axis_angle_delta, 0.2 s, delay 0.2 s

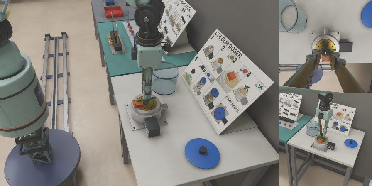R 629 -302 144, 0 0 -100, -15 -99 0, 28. Base. Camera 426 -978 786, 18 71 -68, 97 -24 1

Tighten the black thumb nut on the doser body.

position: 0.0 0.0 0.0; rotation: -0.18 0.06 -0.98 0.2; gripper: 4.2
base: 0.0 0.0 0.0
